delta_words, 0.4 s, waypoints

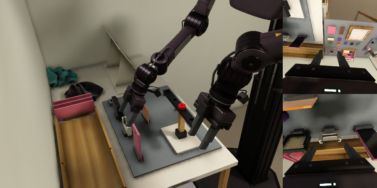R -105 668 824, -47 87 -17, 34 1 -94, 96. L 133 509 516, -39 91 -15, 34 -1 -94, 48. Base. Camera 777, -3 56 83, 100 6 0

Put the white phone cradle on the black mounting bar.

R down 39 near 1 ccw 1 L right 0 B500500500
